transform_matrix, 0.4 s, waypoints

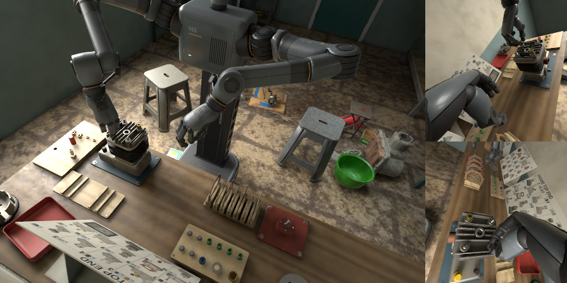R 566 -137 202, -11 -19 -98, 51 83 -22, 2, tips 18 37 123, 24 51 123, 6 60 125, -13 40 59. L 503 145 244, 0 0 -100, -83 57 0, 47, tips 17 -15 124, 26 -78 125, 6 -78 125, -13 -40 66. Base. Camera 1014 399 832, -65 -24 -72, -43 90 9
right matrix: -0.855 0.506 -0.112 0.566 0.518 0.834 -0.189 -0.137 -0.003 -0.220 -0.976 0.202; gripper: 0.002; thumb: 0.018 0.037 0.123; index: 0.024 0.051 0.123; middle: 0.006 0.060 0.125; ring: -0.013 0.040 0.059
left matrix: -0.565 -0.825 -0.001 0.503 -0.825 0.565 -0.001 0.145 0.001 0.001 -1.000 0.244; gripper: 0.047; thumb: 0.017 -0.015 0.124; index: 0.026 -0.078 0.125; middle: 0.006 -0.078 0.125; ring: -0.013 -0.040 0.066
base: 0.000 0.000 0.000

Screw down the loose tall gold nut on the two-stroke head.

right matrix: -0.276 0.941 -0.197 0.571 0.961 0.268 -0.068 -0.137 -0.011 -0.208 -0.978 0.202; gripper: 0.000; thumb: 0.019 0.052 0.117; index: 0.023 0.047 0.121; middle: 0.006 0.048 0.120; ring: -0.013 0.042 0.057
left matrix: -0.565 -0.825 -0.002 0.505 -0.825 0.565 0.000 0.144 0.002 0.002 -1.000 0.243; thumb: 0.016 -0.015 0.124; index: 0.026 -0.079 0.125; middle: 0.006 -0.079 0.125
